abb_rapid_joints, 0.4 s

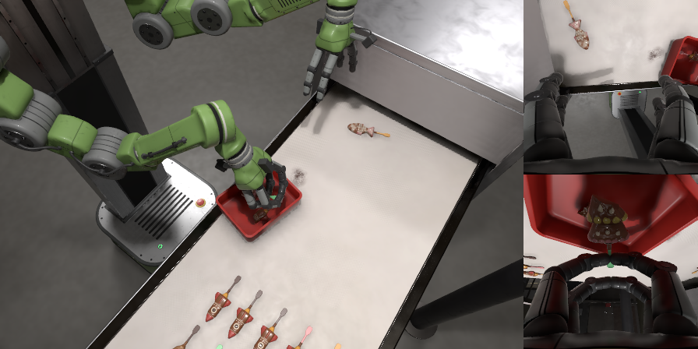R joints -28 10 34 85 133 120 57, 589 46 85, 50 16 -85, -30 95 0, 0, tips 18 -7 131, 18 7 131, -18 6 131, -18 -6 131. L joints 24 7 94 22 86 -163 144, 535 343 186, 14 -15 -98, -5 -99 14, 126, tips 18 74 147, 18 -74 147, -18 -74 147, -18 74 147. Torso joints 712. Camera 788 -274 844, -30 40 -87, 80 60 0
T_ROB_R: MoveAbsJ [-28.1,9.9,34.1,84.8,133.2,120.4,57.1], vmax, fine, tool0;
T_ROB_R: g_MoveTo 0.0;
T_ROB_R: Set_thumb [18.3,-7.5,131.3];
T_ROB_R: Set_index [18.4,6.6,131.3];
T_ROB_R: Set_middle [-18.4,5.6,130.8];
T_ROB_R: Set_ring [-18.4,-5.5,130.8];
T_ROB_L: MoveAbsJ [23.5,6.8,94.2,21.7,85.9,-163.0,144.0], vmax, fine, tool0;
T_ROB_L: g_MoveTo 126.1;
T_ROB_L: Set_thumb [18.4,74.0,146.6];
T_ROB_L: Set_index [18.4,-74.1,146.5];
T_ROB_L: Set_middle [-18.4,-74.1,146.5];
T_ROB_L: Set_ring [-18.4,74.1,146.5];
Set_torso [711.8];

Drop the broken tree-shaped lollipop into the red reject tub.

T_ROB_R: MoveAbsJ [-28.9,7.9,30.1,85.7,136.8,113.9,61.7], vmax, fine, tool0;
T_ROB_R: Set_thumb [18.2,1.5,124.3];
T_ROB_R: Set_index [18.4,-7.4,122.3];
T_ROB_R: Set_middle [-18.4,-8.4,121.8];
T_ROB_R: Set_ring [-18.4,8.5,121.8];
T_ROB_L: MoveAbsJ [23.5,6.7,94.3,21.8,85.8,-163.0,143.9], vmax, fine, tool0;
